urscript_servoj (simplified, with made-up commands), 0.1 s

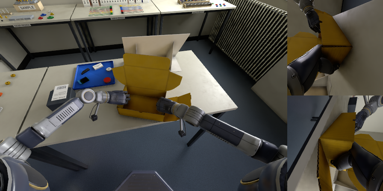R joints 66 53 -113 105 25 -26 -35, 504 -112 877, 75 -10 -65, 12 99 -1, 0, tips 15 35 124, 23 47 124, 6 47 125, -11 43 56, -22 42 51. L joints 59 54 -94 87 90 -41 -99, 537 122 873, 63 -12 -77, 15 99 -4, 5, tips 17 -38 123, 21 -58 125, 4 -59 124, -12 -59 122, -27 -60 109. Torso joints 608. Base. Head 0 52. Camera 103 -1 1463, 62 0 -78, 0 -100 0
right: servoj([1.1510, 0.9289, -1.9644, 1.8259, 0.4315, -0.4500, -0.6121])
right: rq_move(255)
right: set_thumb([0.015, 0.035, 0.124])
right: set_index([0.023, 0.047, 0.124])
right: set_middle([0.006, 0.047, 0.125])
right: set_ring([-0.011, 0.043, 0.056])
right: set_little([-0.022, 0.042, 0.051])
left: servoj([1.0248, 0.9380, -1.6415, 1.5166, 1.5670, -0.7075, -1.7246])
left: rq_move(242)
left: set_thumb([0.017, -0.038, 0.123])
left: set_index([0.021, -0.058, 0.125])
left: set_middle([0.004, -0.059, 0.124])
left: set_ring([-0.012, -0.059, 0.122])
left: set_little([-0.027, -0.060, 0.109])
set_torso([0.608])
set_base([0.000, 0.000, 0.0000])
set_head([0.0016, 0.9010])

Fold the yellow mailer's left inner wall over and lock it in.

right: servoj([1.1512, 0.9374, -1.9698, 1.8214, 0.4353, -0.4273, -0.6205])
right: set_thumb([0.016, 0.044, 0.121])
right: set_index([0.021, 0.041, 0.121])
right: set_middle([0.006, 0.045, 0.124])
left: servoj([1.0450, 0.8935, -1.6423, 1.4984, 1.5859, -0.6927, -1.8318])
left: rq_move(255)
left: set_thumb([0.017, -0.053, 0.118])
left: set_index([0.021, -0.052, 0.123])
left: set_middle([0.004, -0.056, 0.124])
left: set_ring([-0.012, -0.056, 0.121])
left: set_little([-0.027, -0.058, 0.109])
set_torso([0.606])
set_base([0.000, 0.000, 0.0003])
set_head([0.0041, 0.8984])
